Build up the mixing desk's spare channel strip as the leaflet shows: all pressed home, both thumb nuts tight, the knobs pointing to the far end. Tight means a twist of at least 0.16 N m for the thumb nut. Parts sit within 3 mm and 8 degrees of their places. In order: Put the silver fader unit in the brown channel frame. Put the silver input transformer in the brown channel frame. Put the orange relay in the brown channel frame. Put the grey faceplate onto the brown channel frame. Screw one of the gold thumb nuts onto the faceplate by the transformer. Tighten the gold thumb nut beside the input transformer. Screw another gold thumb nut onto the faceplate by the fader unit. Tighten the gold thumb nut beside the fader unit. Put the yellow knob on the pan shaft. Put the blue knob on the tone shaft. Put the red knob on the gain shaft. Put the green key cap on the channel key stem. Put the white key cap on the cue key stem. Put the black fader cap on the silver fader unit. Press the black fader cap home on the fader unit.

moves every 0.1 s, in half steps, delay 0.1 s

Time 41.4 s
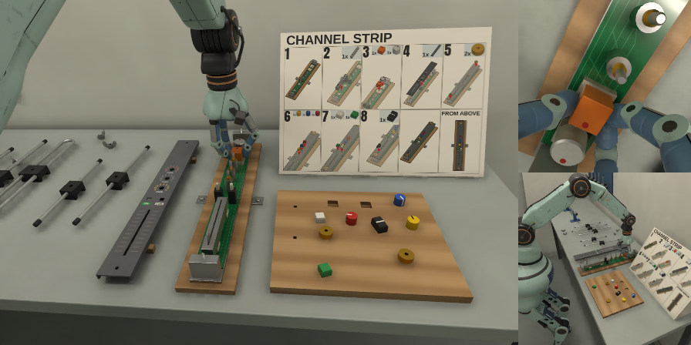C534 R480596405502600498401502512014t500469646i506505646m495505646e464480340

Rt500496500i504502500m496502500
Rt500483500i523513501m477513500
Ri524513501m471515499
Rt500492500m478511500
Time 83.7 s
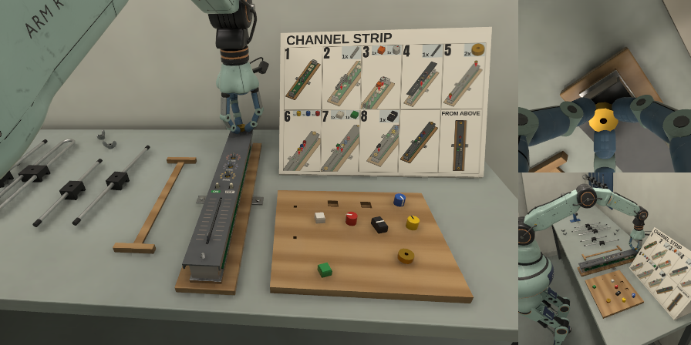C534 R485590424500600499529499404016t500483646i513508646m487508646e466494346

hold
R497498504502500499500t500512495i486489492m513489492
Rt500504499i495496498m505496498
Rt500499500i501500500m499500500
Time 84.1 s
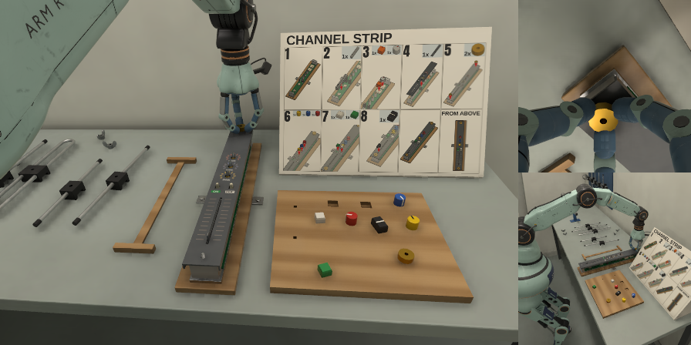C534 R485590424500600500524500403016t500483646i513508647m487508646e466493346

R499500503t500497500i502501500m497501500
Rt500495499i504502499m496502499
Rt500493500i507504499m493503500
Rt500496500i508504499m494503500
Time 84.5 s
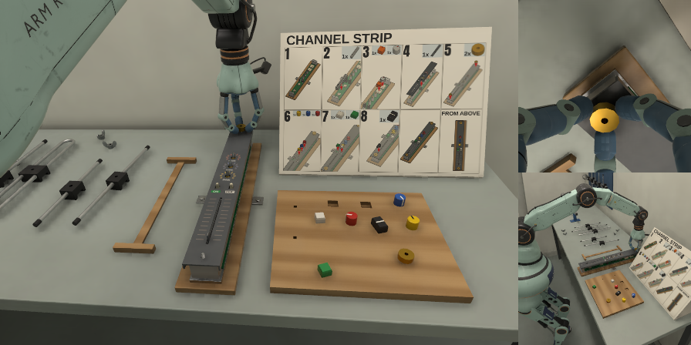C534 R485590424500600500524500403024t500479646i517510647m483510646e466493346

Rt500498501i504502500
hold
hold
R498500501500496500500
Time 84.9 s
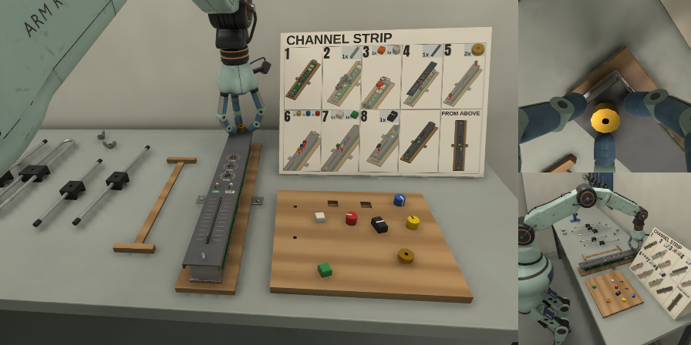C534 R485590424500600500524500403034t500476647i522513646m478513646e466493346

R498500501500476500500
R500500500500450500500
R502500499500426500500
R502500499500410500500t500499500
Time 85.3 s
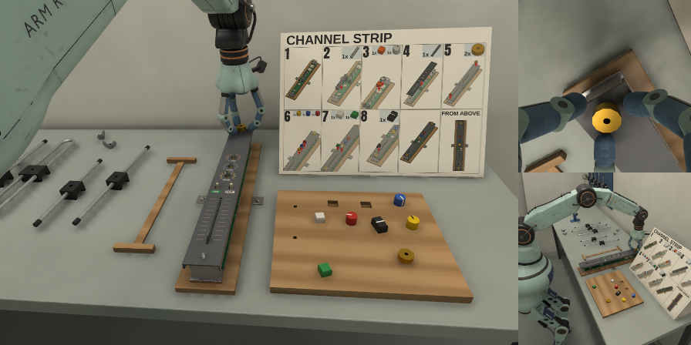C534 R485590425500600500548500412034t500476647i522513646m478513646e466493346

R500500500500402500500
R498500501500400500500
R498500501500400500500
R500500500500400500500
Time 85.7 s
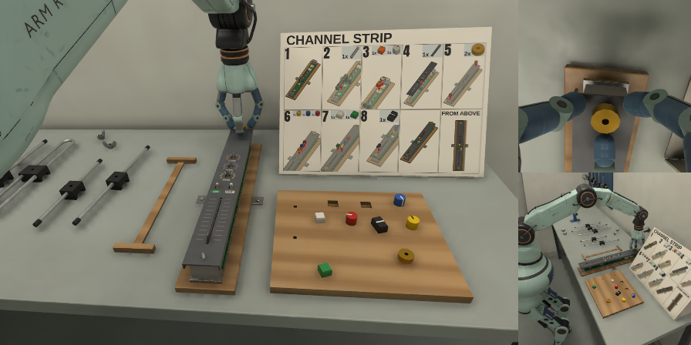C534 R485590425500600500594500466035t500475647i522513646m478513646e466493346

R500500500500400500500
R501500502500400500500
R501500502500398500500
R500500500500402500500
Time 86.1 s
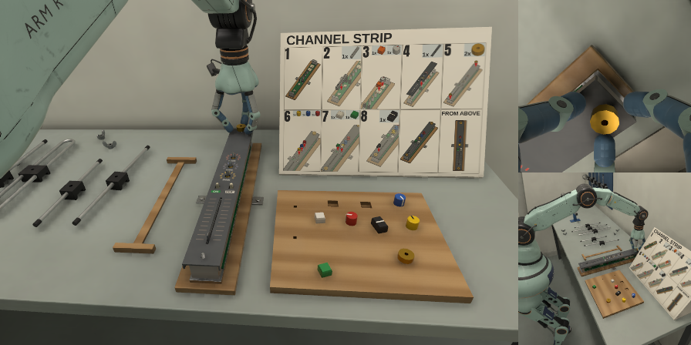C534 R485590425500600500592500540035t500475647i522513646m478513646e466494346

R500500500500402500500
R500500500500400500500
R500500500500402500500
R499500498500402500500
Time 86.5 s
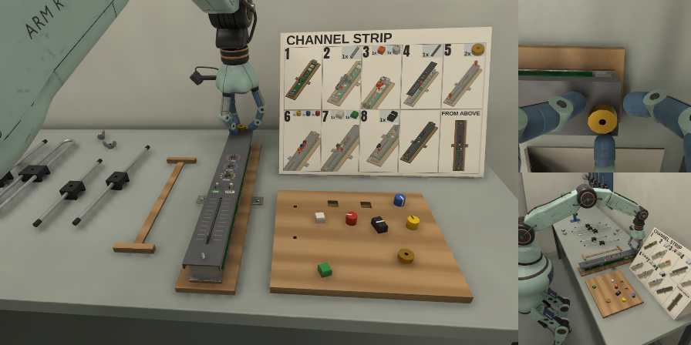C534 R485590425500600500540500591035t500475647i522513646m478513646e466494346

R499500498500402500500
R500500500500400500500
R501500502500400500500
R500500500500402500500
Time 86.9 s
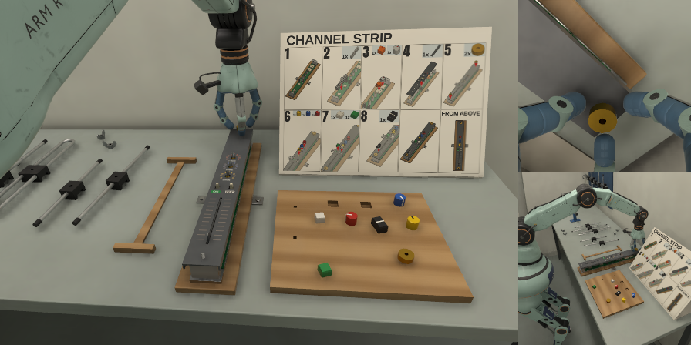C534 R485590425500600500468500595035t500475647i522513646m478513646e466494346

R500500500500400500500
R500500500500400500500
R500500500500400500500
R500500500502402499500
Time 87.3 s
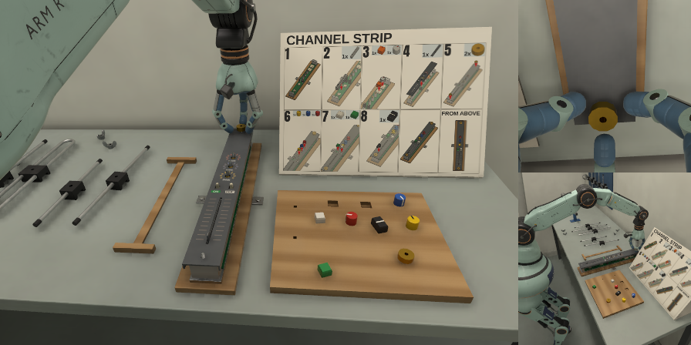C534 R485590425500600500412500548035t500475647i522513646m478513646e466494347

R500500500502418499500
R500500500500436500500
R500500500500464500500
hold
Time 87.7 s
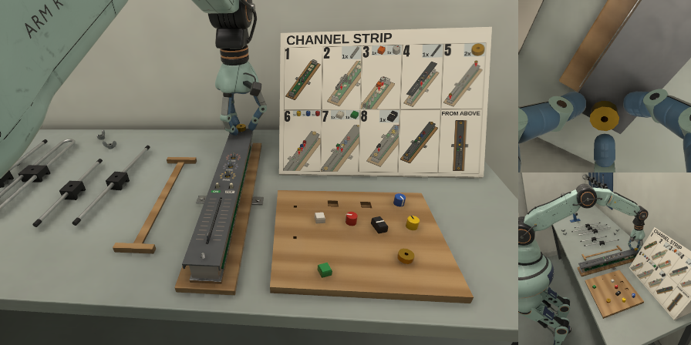C534 R485590425500600500400500495035t500475647i522513646m478513646e466494346

hold
hold
Rt500505500i496498500m504498500
hold
Rt500505500i496498500
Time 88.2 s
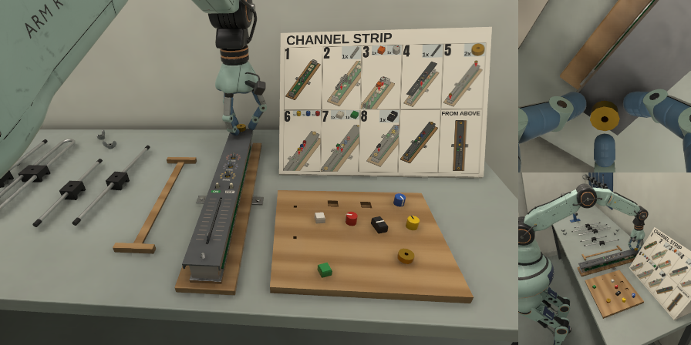C534 R485590425500600500400500493031t500477647i520512647m480512646e466494346

Rt500505500i496498500m504498500
Rt500505500i496498500m504498500
Rt500505500i496497500m504498500
Rt500500499i496497500m504498500
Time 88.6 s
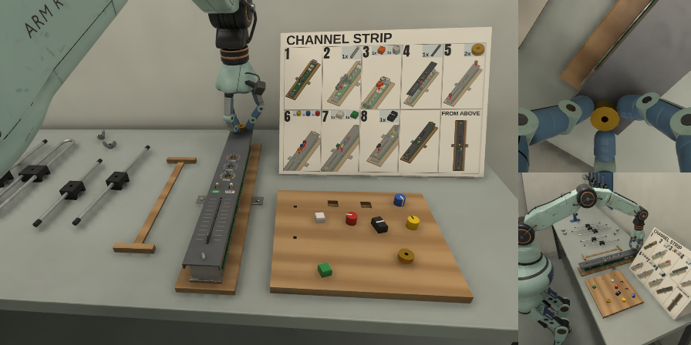C534 R485590425500600500400500493021t500482647i516510647m484510646e466494346

Rt500499499i500500499m504498500
Rt500505498i496497498m502498499
Rt500512496i489493494m509494495
Rt500515494i484491492m513492492
hold
hold
Rm513493493
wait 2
R497500499500504500500
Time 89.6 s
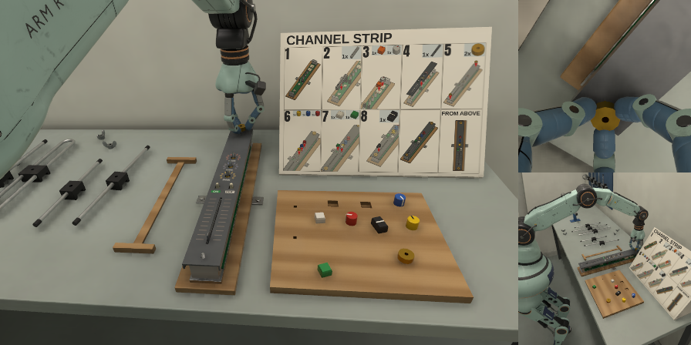C534 R485590425500600500400500493016t500484647i515509646m486507646e466494346

R497500499500520500500
R500500500500540500500i485490491m514493492
R500500500500560500500t500515493i483489490m516492491
R499500498500572500500t500516492i481488488m518491489
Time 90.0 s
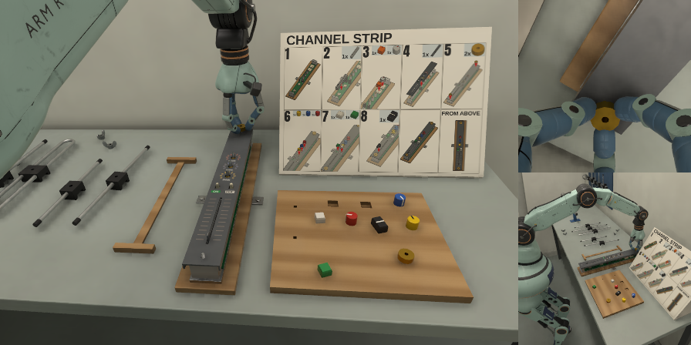C534 R485590425500600500401500514016t500484647i515509646m487508646e466494346

R497500499498578501500t500515493i483489490m515492491
R497500499498580501500t500516492i481488488m517491489
R497500499500580500500t500517492i480488488m518490489
R497500499500582500500
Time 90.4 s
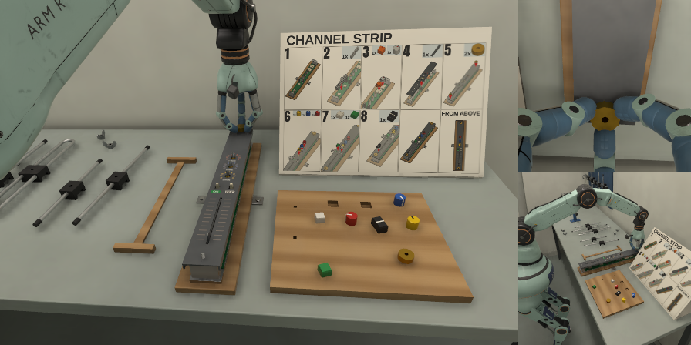C534 R485590425500600500425500566016t500484647i515508646m487507646e466494347

R497500499500580500500m518491489
R497500499500580500500
R496500500500580500500
R496500500501582502500
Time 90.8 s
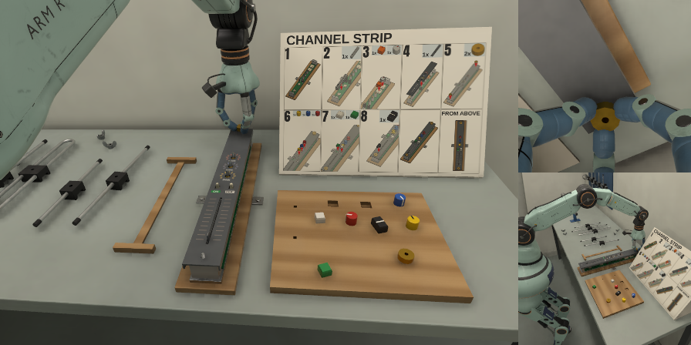C534 R485590424500600499475501597016t500484647i514509646m487507646e466494347

R497500502503580501500
R497500502500580500500
R497500502500580500500
R497500502500580500500i481486488m519492489
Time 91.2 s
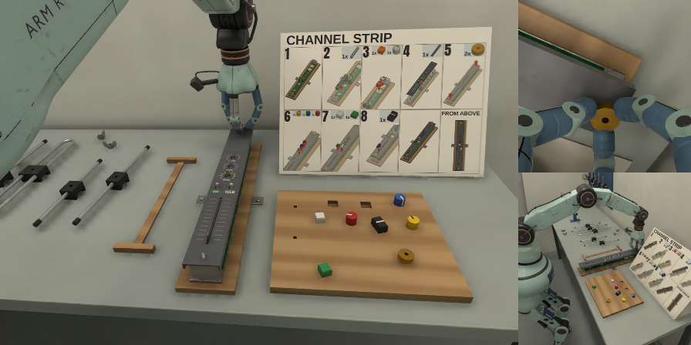C534 R485590424500600500527500596016t500485647i514509646m486507646e466494346

R497500502500580500500
R497500502500580500500
R497500504502580499500
R497500504502580499500
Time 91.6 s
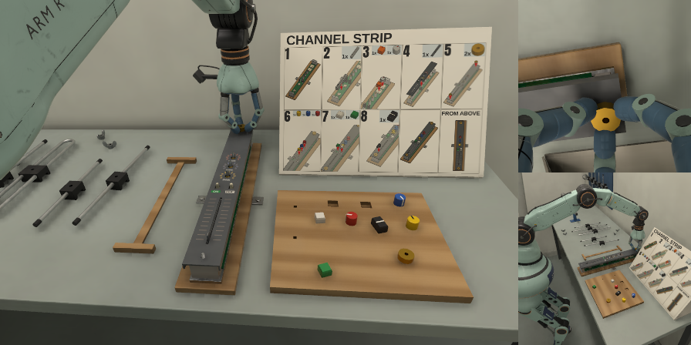C534 R485590424500600499576501565016t500485647i515508646m487508646e466494346

R497500504502580499500
R497500504500580500500
R497500504500580500500
R499500503500580500500
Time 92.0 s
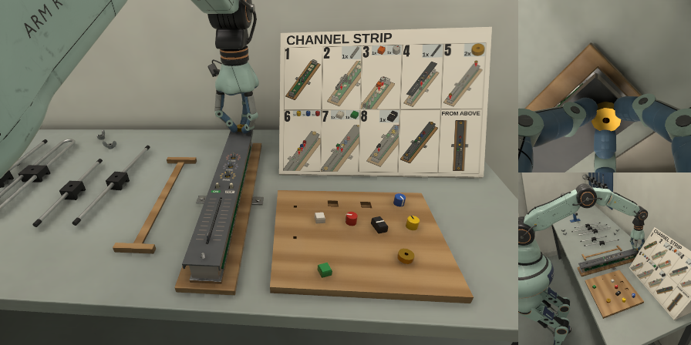C534 R485590424500600499600500504016t500485647i515509647m487508646e466494346

R499500503502582499500
R500500504502580499500
R500500504500580500500
R502500503500580500500
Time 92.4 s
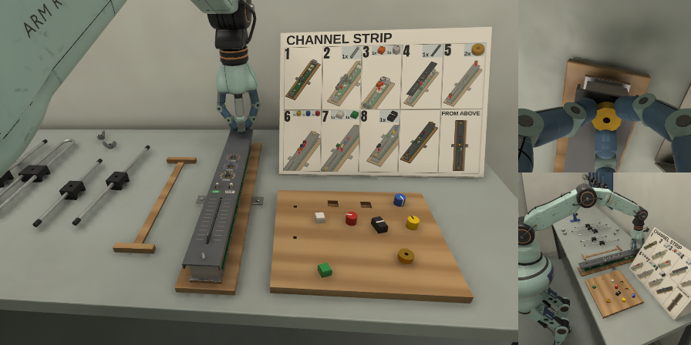C534 R485590424500600500588500453016t500485647i515508647m487509646e466493346

R502500503502580499500
R501500502502578499500
R501500502500566500500
R501500502500550500500
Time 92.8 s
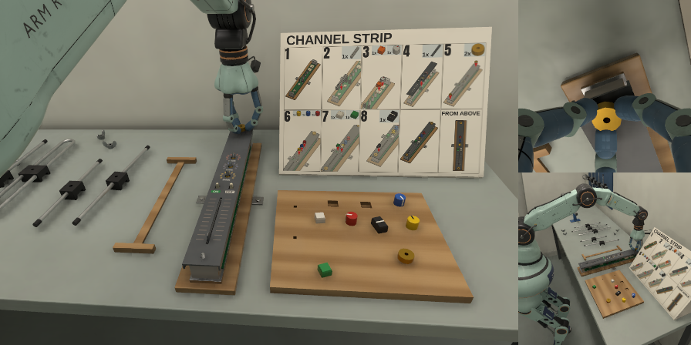C534 R485590424500600500541500409016t500485647i515508647m487509646e466494346

R501500502500528500500i479488487m518489489
hold
Rt500513493i482489489m515491491
Rt500514492i480487487m517491489
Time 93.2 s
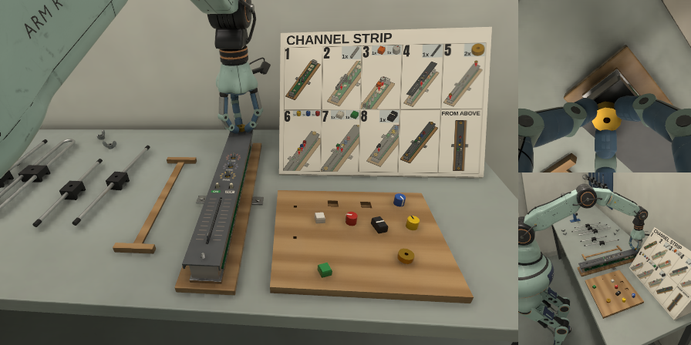C534 R485590425500600500524500403016t500485646i515509647m487508646e466494346

Rt500512494i484490491m514492492
Rt500504499i494496498m505497498
Rt500499500i501500500m499500500
Rt500497500i503501500m497501500
Rt500495500i504502500m496502500
Rt500491500i507504500m492504500
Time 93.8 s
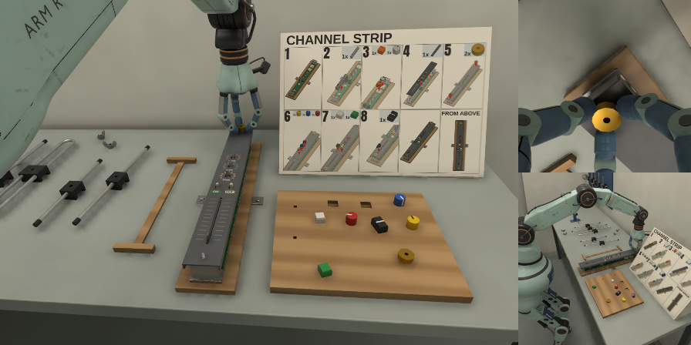C534 R485590425500600500525500403021t500483647i517510647m484510646e466494346

Rt500493500i505503499
Ri502501499m496502500
Rm499500500
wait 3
R500500500500496500500
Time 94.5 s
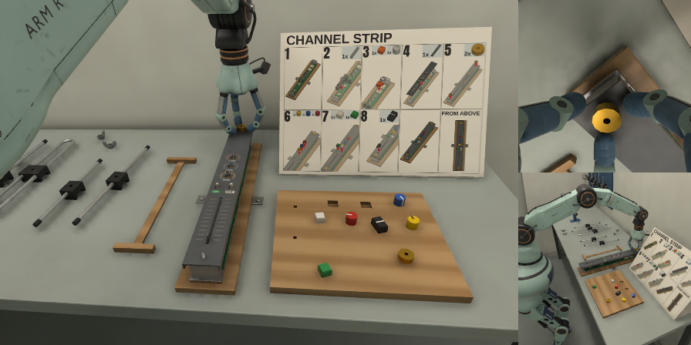C534 R485590425500600500525500403035t500475647i522513646m478513646e466494346

R502500499500476500500
R502500499500452500500
R500500500500426500500
R499500498500410500500
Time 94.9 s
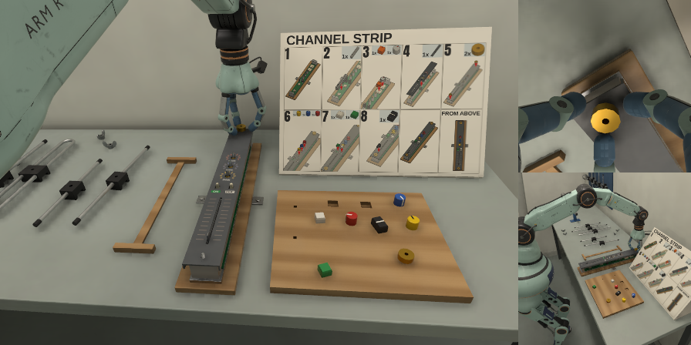C534 R485590424500600500548500412034t500475647i522513646m478512646e466494346

R500500500500400500500
R500500500500400500500
R500500500500402500500
R500500500500402500500
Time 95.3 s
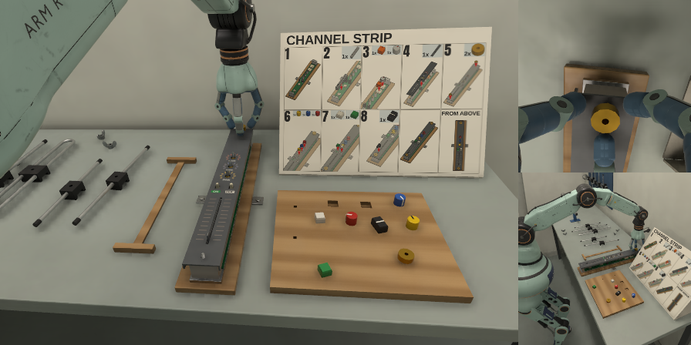C534 R485590424500600500594500467034t500475647i522513646m478512646e466493346

R501500502500400500500
R501500502500400500500
R500500500498400501500
R500500500498400501500
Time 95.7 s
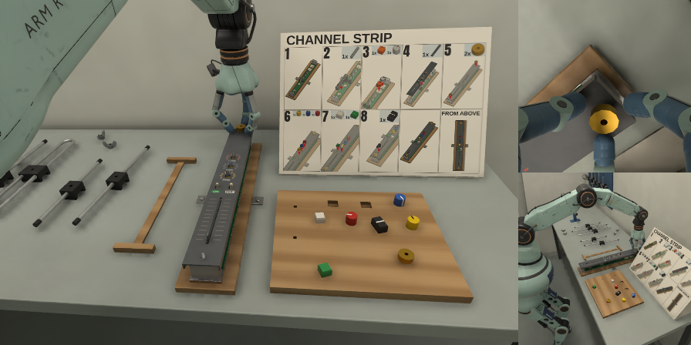C534 R485590425500600500595500531034t500475647i522513646m478512646e466494346

R500500500500402500500
R500500500500402500500
R500500500500402500500
R498502501500400500500
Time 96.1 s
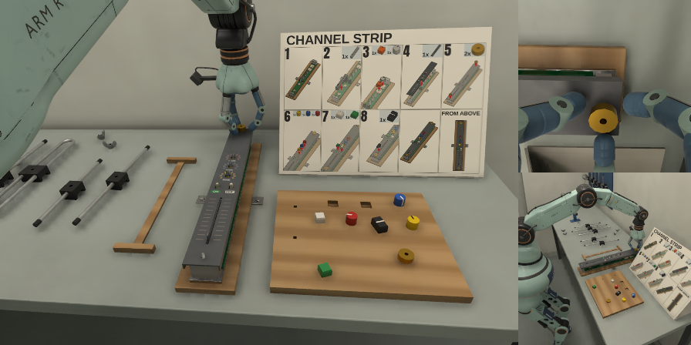C534 R485590424500600500541500591034t500475647i522513646m478512646e466494346

R500500500500400500500
R500500500500402500500
R500500500500400500500
R500500500500400500500
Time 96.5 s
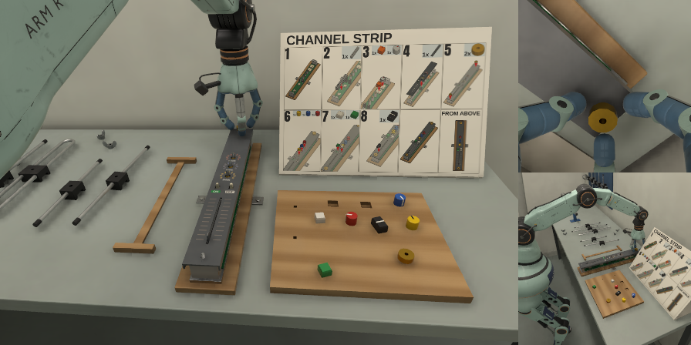C534 R485590425500600500469500595034t500475647i522513646m478512646e466494346

R500500500500400500500
R500500500500400500500
R500500500500400500500
R500500500500404500500
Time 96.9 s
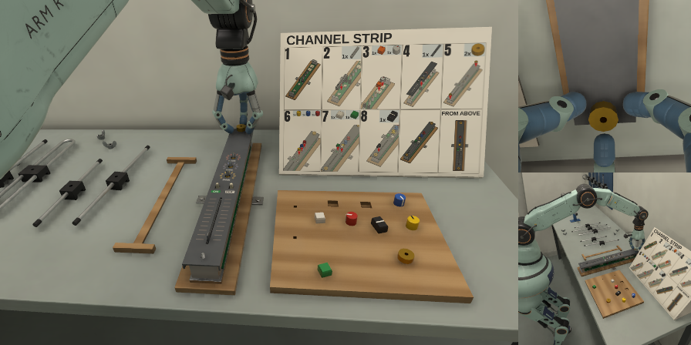C534 R485590425500600500417500556034t500475647i522513646m478512646e466494346

R500500500500416500500
R500500500500438500500
R500500500500464500500
hold
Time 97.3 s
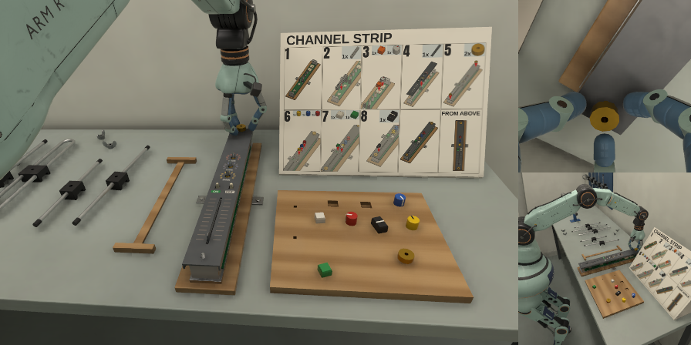C534 R485590425499600500400499495034t500475647i522513646m478512646e466494347

hold
hold
Rt500505500i496498500m504498500
hold
Rt500505500i496498500m504498500
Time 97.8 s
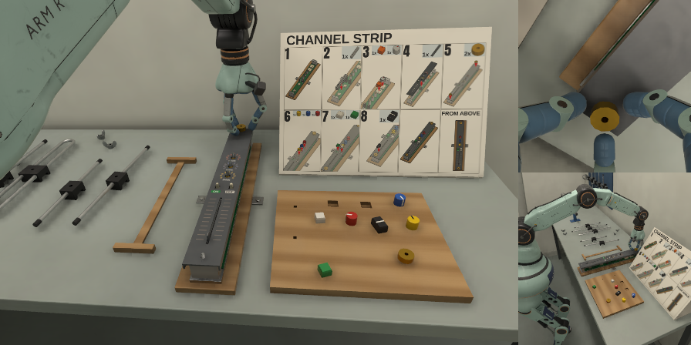C534 R485590425500600500400500493030t500477647i520512646m480512646e466494347

Rt500505500i496498500m504498500
Rt500505500i496498500m504498500
Rt500501500i496497500m504498500
Ri500499500m504498500
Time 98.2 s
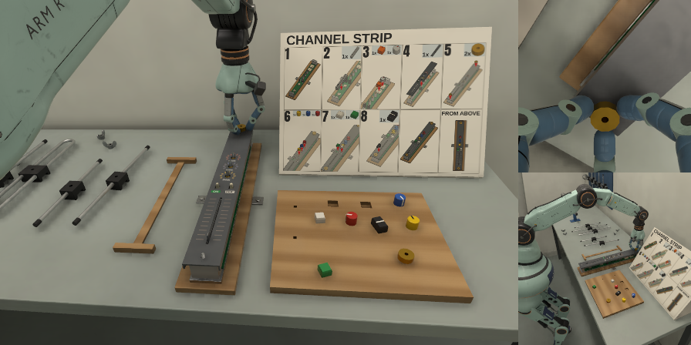C534 R485590425500600500400500493021t500482647i516510647m484509646e466494346

R498500501i501500500m504498500
Rt500502499i499499499m501500500
Rt500508496i490495495m507496496
Rt500513494i484491492m512493492
Rt500513494i484491492m513492492
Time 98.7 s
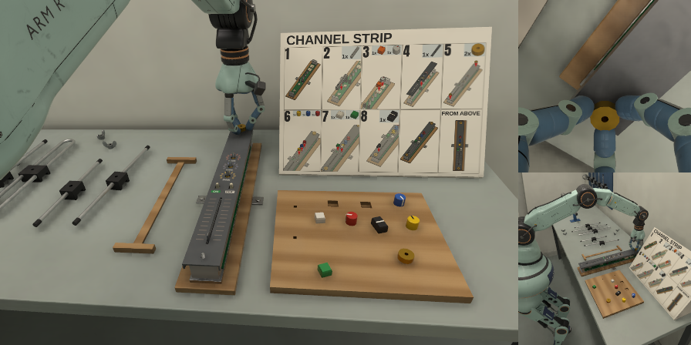C534 R485590425500600500400500493017t500482646i515509646m487507646e466494347

Rm512493493
Rt500512495
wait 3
R499498498
hold
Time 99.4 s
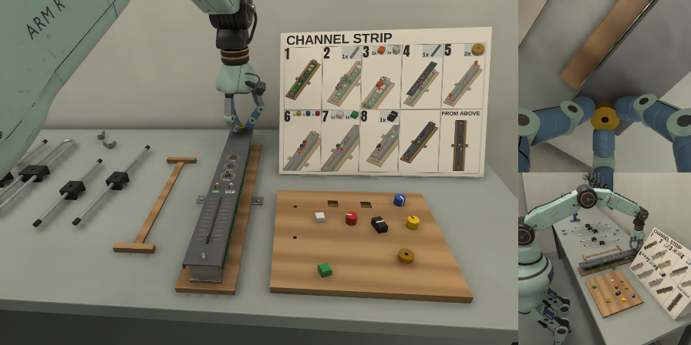C534 R485590425500600500400500493017t500483646i515509646m487507646e466494347

Ri486491492m513495493
hold
hold
R499498498500520500500t500514493i483489490m516493491
R499498498500542500500t500516492i481488488m518492489
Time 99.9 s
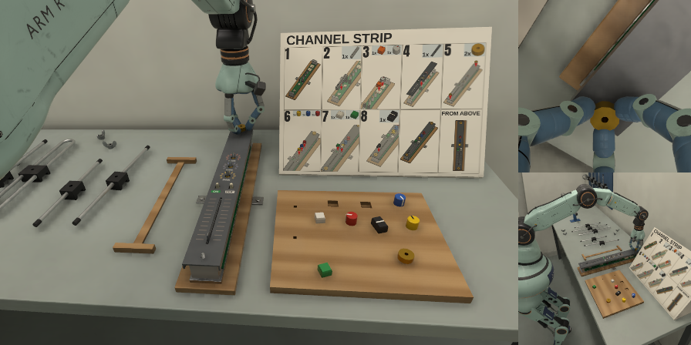C534 R485590425500600500400500498016t500483646i515509646m487507646e466494346

R499498498500562500500i480488488m519491489
R499496498500574500500
R497498499500580500500m519492489
R497498499500580500500
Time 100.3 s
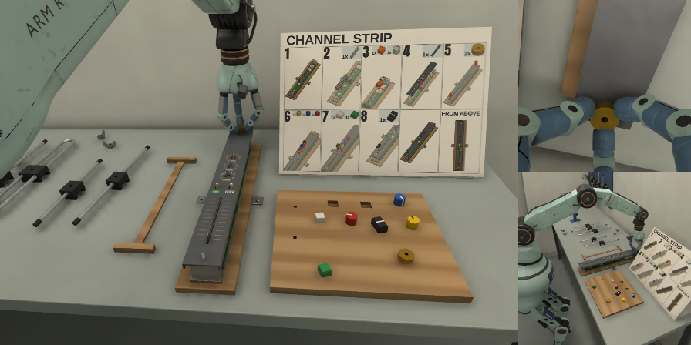C534 R485590425500600500412500548016t500483646i514509646m487506646e466494346

R497498499500580500500
R497498499500580500500
R496498497500580500500
R496498497500582500500
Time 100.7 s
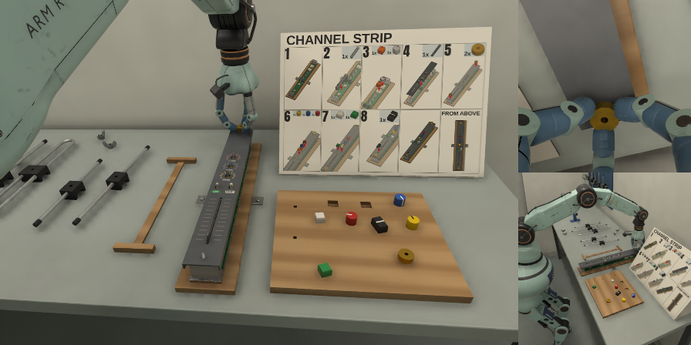C534 R485590424501600500453500588016t500483646i514509646m487507646e466493346

R496498497500582500500
R495498498501582502500t500516492i482487488m520492488
R496498500501582502500
R496498500500580500500
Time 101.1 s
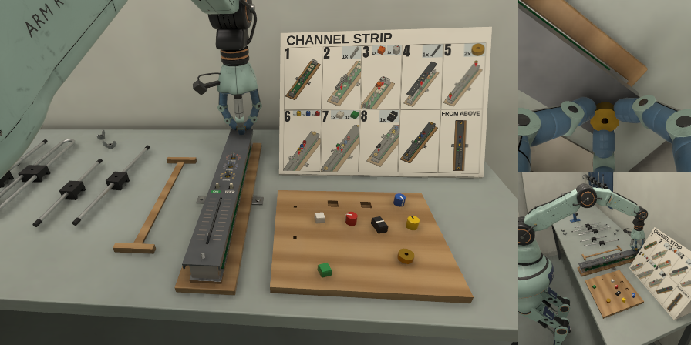C534 R485590424500600500504500600016t500484646i514509646m487507646e466493346

R496498500500580500500
R496498500501580502500
R496496500501580502500
R497496502500580500500
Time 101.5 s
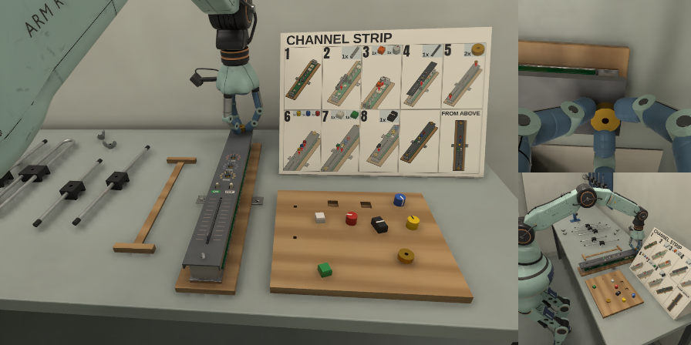C534 R485590424500600500565500576016t500484646i514509646m487508646e466493346

R497498502500582500500
R497498502500582500500
R497496502501582502500
R497496504501580502500
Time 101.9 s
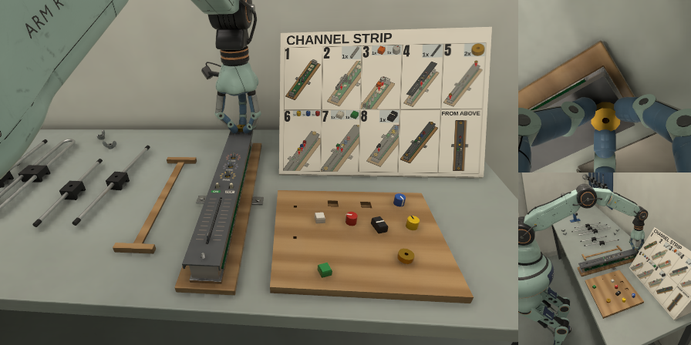C534 R485590424500600499597500525016t500484646i514509646m487508646e466494346

R497496504500580500500
R497496504502580499500
R497496504502580499500
R499496503500580500500
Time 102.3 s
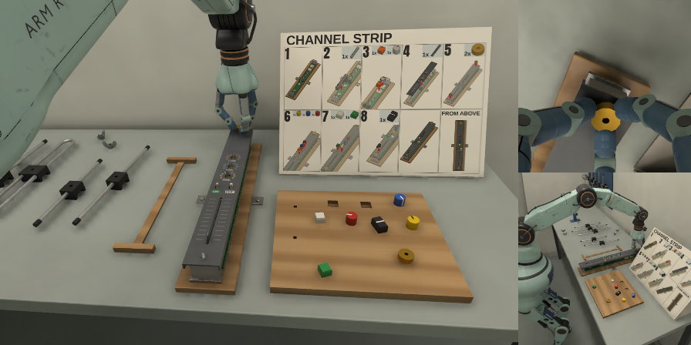C534 R485590424500600500594500467016t500484646i515509646m487508646e466493346

R499496503500582500500
R499496503502580499500
R499496503502580499500
R501496502500578500500
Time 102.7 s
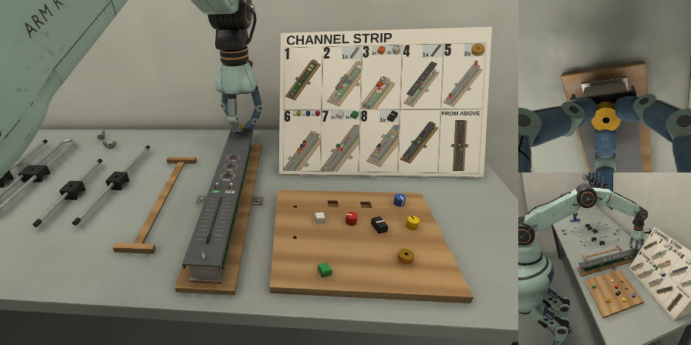C534 R485590424500600500565500424016t500484646i515509646m488508646e466493346

R501496502500566500500
R501496502500552500500
R500496500500530500500
hold
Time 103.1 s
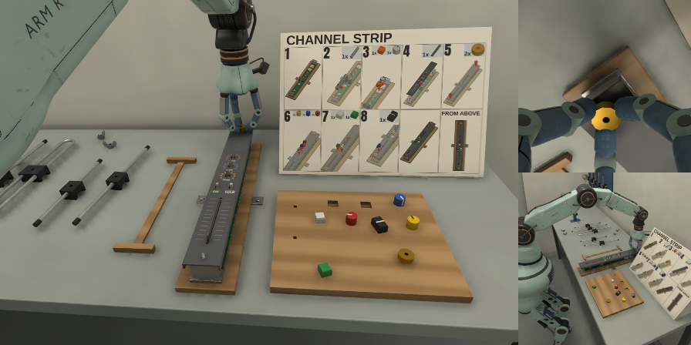C534 R485590424500600500525500403016t500484646i515509646m488508646e466494346

Rt500512494i483489490m517492490
Rt500510495i486491492m514494492
Rt500508496i489493494m511496494
Rt500503499i496497498m504498498
Rt500499500i501500500m499500500
Rt500497500i502501500m498501500
Rt500495500i504502500m496502500
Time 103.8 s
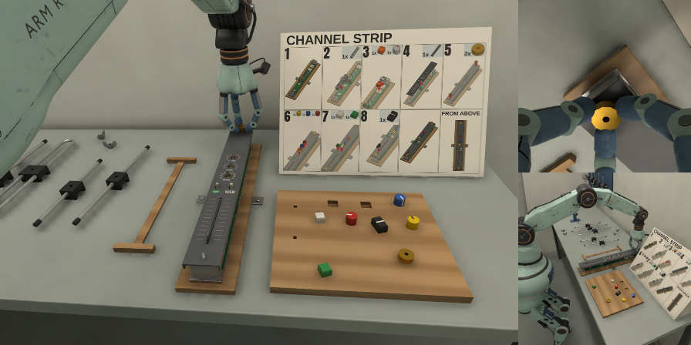C534 R485590424500600500524500403020t500482647i517510647m486509646e466493346

R500500500t500493500i506503500m493504500
Ri504502500
Rt500497500
hold
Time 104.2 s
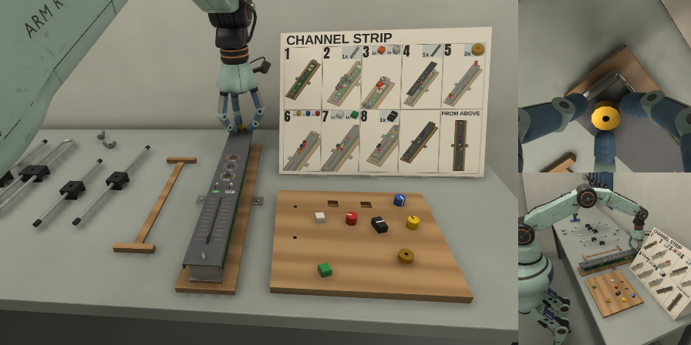C534 R485589424500600500524500403033t500475647i521512647m480512646e466494346

hold
R500500500500496500500
R500500500500476500500
R500500500500450500500
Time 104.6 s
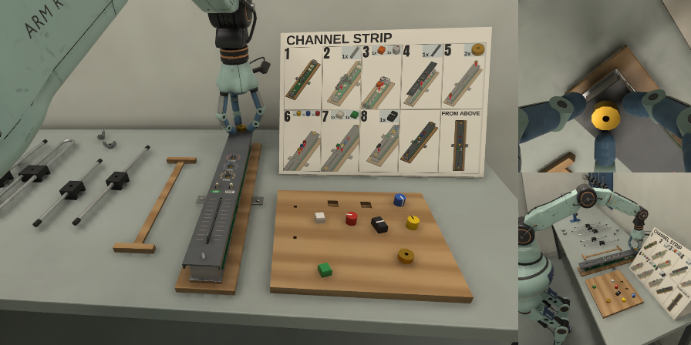C534 R485590424500600500532500405034t500475647i521512647m479513647e466494346

R500500500500426500500
R500500500500410500500
R500502500500402500500
R500502500500402500500
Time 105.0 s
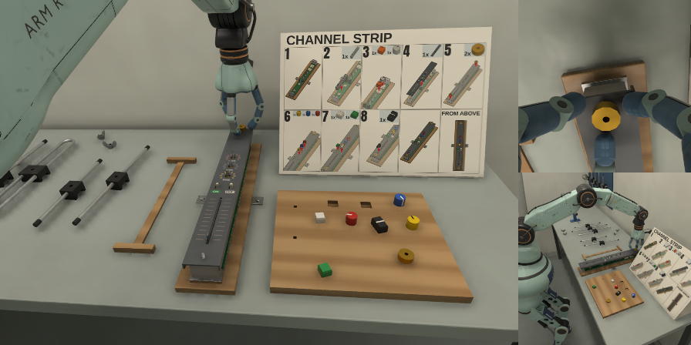C534 R485590424500600500582500442034t500475647i521512647m479513647e466494346

R500500500500402500500
R500498500501402502500
R500500500501402502500
R500500500500400500500
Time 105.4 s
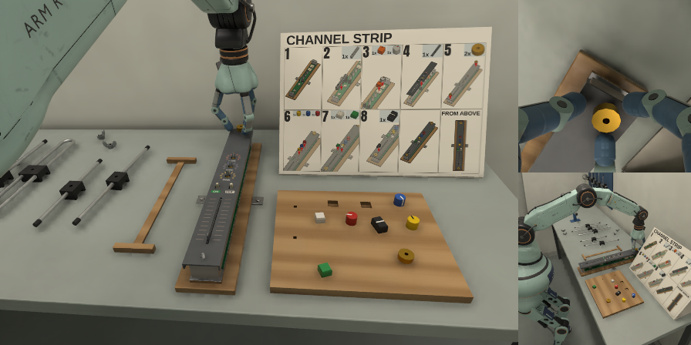C534 R485590424500600500599500512034t500475647i521512647m479513647e466493346

R500500500500400500500
R500500500500402500500
R502500499500402500500
R500498500500400500500
